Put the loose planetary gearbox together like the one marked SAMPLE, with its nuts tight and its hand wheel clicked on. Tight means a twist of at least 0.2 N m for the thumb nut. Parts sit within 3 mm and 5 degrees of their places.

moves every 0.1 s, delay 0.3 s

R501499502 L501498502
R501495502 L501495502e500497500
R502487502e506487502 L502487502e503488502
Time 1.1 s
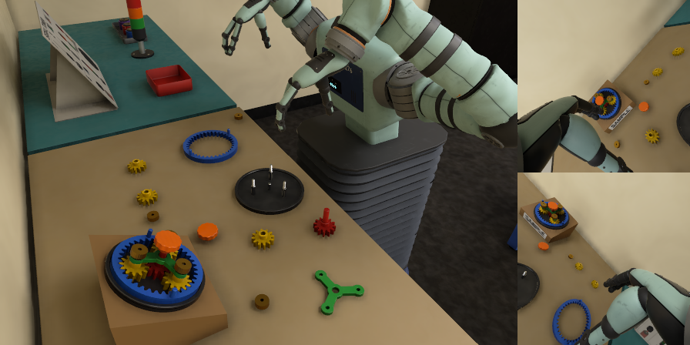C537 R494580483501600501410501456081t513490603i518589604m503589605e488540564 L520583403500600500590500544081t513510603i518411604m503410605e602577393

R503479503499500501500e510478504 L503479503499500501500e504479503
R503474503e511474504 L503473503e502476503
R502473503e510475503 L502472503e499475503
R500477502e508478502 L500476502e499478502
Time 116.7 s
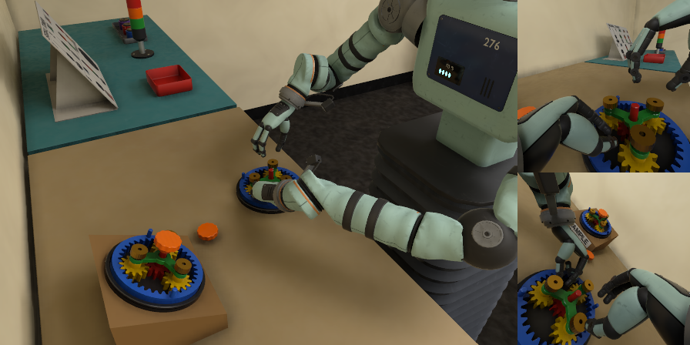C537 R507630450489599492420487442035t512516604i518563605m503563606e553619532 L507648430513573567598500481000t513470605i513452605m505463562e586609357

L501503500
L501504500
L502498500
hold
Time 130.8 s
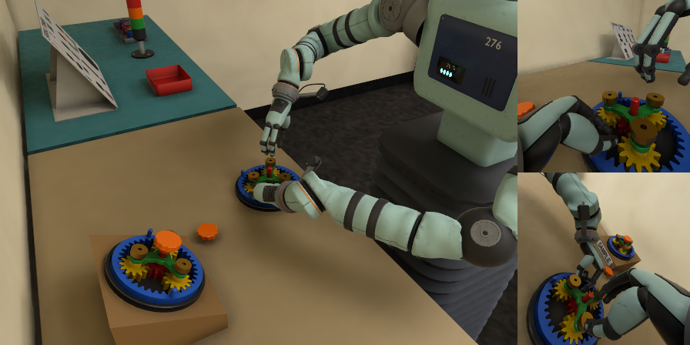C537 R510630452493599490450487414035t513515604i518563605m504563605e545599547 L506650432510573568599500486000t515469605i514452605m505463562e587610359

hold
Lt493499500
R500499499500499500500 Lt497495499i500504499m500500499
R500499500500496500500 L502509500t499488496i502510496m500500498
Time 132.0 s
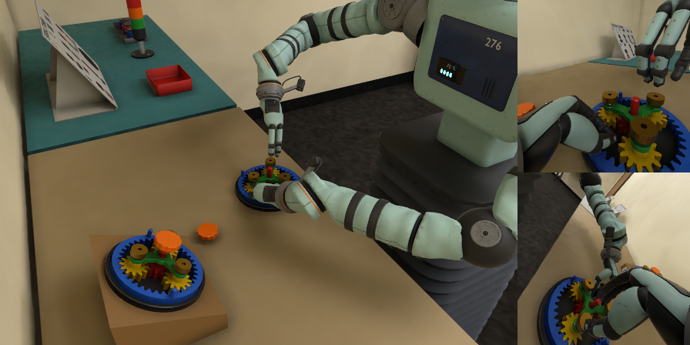C537 R509630453501599489518489402035t513515604i518563605m504563605e536590544 L506650432509573568599502486000t515465604i514456604m505464562e587610359

R498498498500448499500 Lt495508502i498493502
R498500498501451499500 Li498492502
R498503499501456500500 Lt494509502m501499501
R499511500501465500500 Lt493510502i497491503
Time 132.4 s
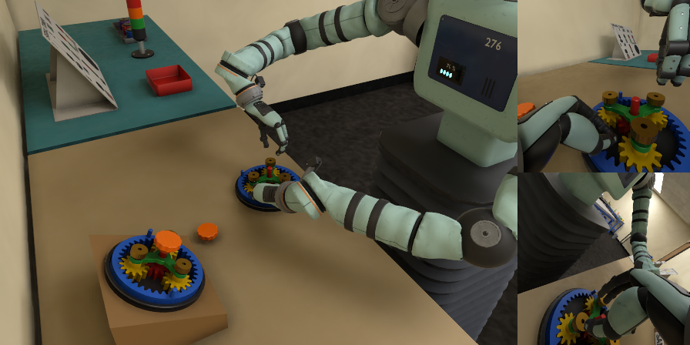C537 R509630452510599491582487444035t513515604i518563605m504563605e523590527 L506651432509573568599501486000t515466604i514455604m505464563e587611359

R499517500501476500500 Li498490503
R499514500501487501500 Lt493511502i498490503
R499510500501495501500 Lt492511501i497489502
R500510500 L502509500i497488502
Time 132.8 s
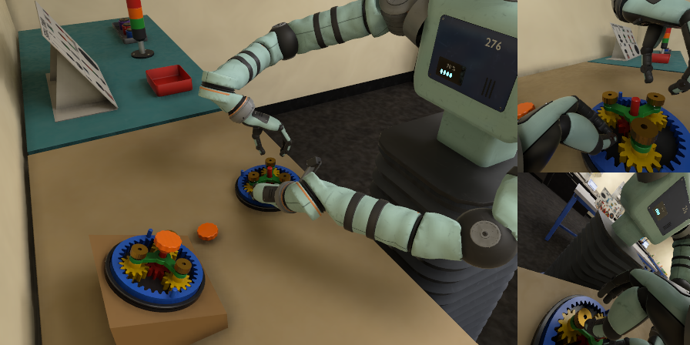C537 R509634453514599498599486493035t513515604i518563605m504563605e516588513 L506650432509573568599501486000t515467604i514455605m506463563e587611359

R500511500500500500500 Lt491511501i497487502
R500506500
L502509500t490510502i497488503
R500499499 Li497488503m499500500
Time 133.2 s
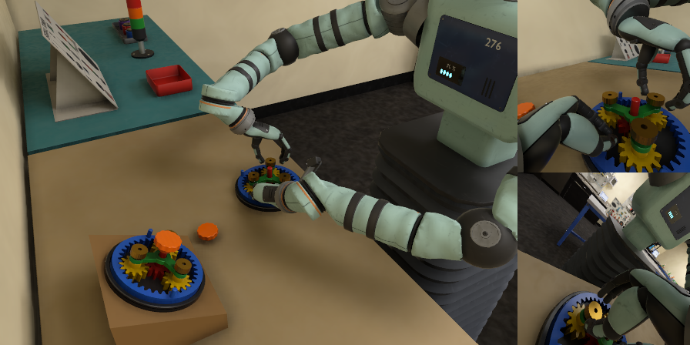C537 R509639453513599499599487497035t513515604i518563605m504563605e516590511 L506650432509573568599501486000t515469604i514454605m506463563e587611359

hold
L502509500t489511501i497487502
Lm500500499
R499499500 Li497486502
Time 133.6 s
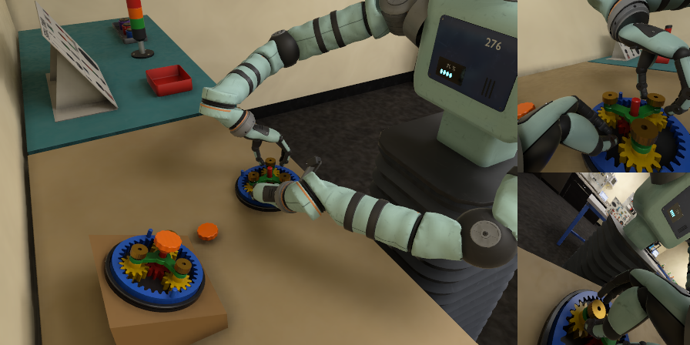C537 R509640452513599499599487497035t513515604i518563605m504563605e517591510 L506650432509572568599501486000t514469604i514453605m505463563e587611359

R498499500
Lt488512501
Li497486502
hold
Rm500499500 Lt487512501i497486502
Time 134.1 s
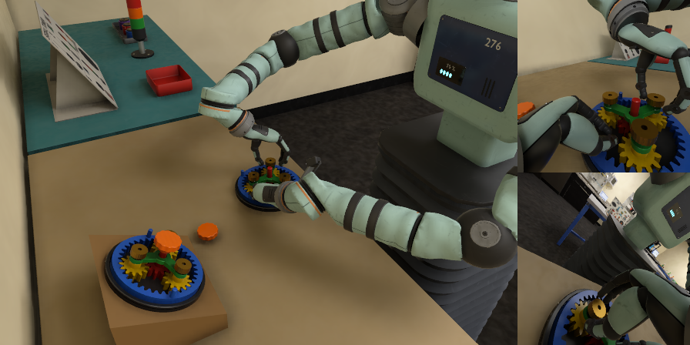C537 R508640452513599499599487497035t513515604i518563605m504563605e517591510 L506650432510572568599500486000t514469604i513452605m505463562e587610359

Rt500506500i500494500m500494500 Lt487513501
R500499500t500511500i500489500m500489500
R500498501t500504500i499498500m500499500 Li497487502
R499498502t500498500i499499500m500498500 Lt486513500
R499499502500506500500t500501500i500498500m500499500
R499499501500515500500t501506499i500494499m500495499
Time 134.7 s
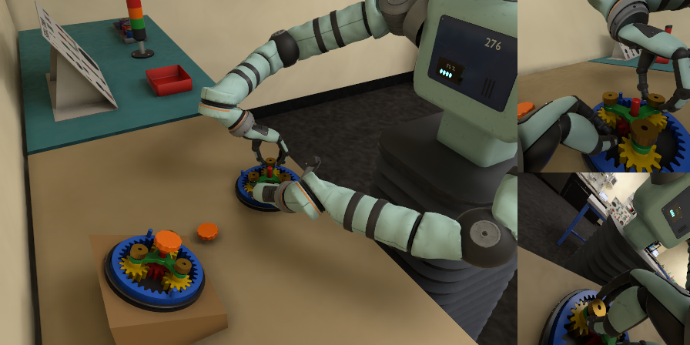C537 R508640453513599499599487497023t513520605i518556606m504556606e517591510 L506650432510572568599500486000t514469604i513451605m505463562e587610359

R500499501500528500500t501512498i500491498m500495499 Li497488502
R500499501500542500500t501514497i499490497m500495498e522514536
R500499501499550500500 Lt485513500
R500499501499553500500i499490497m500494498
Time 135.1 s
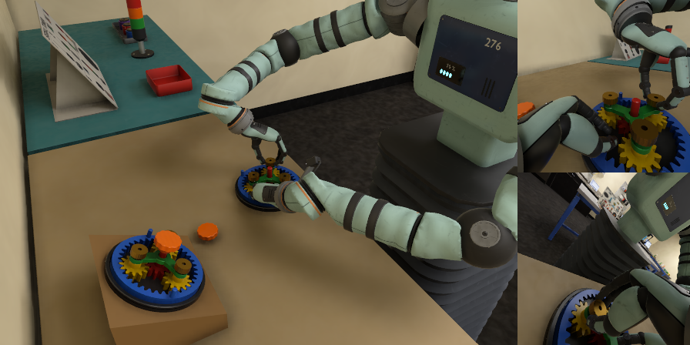C537 R508640453513599497597487481021t513521604i518555606m504555605e518591513 L506650432509572568599501486000t514470604i513451605m505463562e587610359

R501499501500553500500
R501499501499552500500t501511497i500490497m500494498 Li498490502
R500499502499551500500e534503535 Lt486512501
R500499502499549500500 Li498491502
